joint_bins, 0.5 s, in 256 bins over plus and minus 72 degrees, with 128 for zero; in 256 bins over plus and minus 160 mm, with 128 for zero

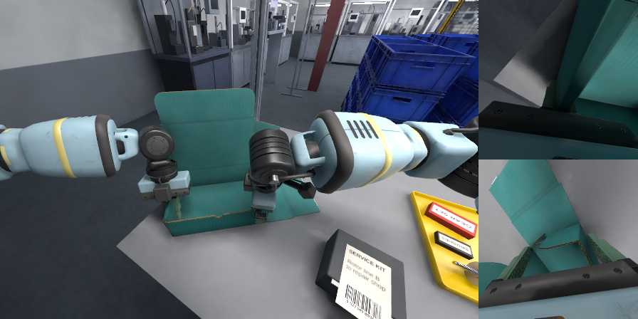R joints 128 24 -96 114 -103 87 10, 482 -60 63, 29 -4 -96, -95 15 -29, 110. L joints 133 38 -109 102 113 -83 67, 452 180 27, -33 -5 -94, 16 -99 -1, 10. Torso joints 324. Base. Head 0 41. Camera 221 0 433, 75 0 -66, 0 -100 0

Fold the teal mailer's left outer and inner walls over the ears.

128 128 128 127 128 128 127 254 125 127 127 126 126 130 127 21 128 128 128 128 128 128
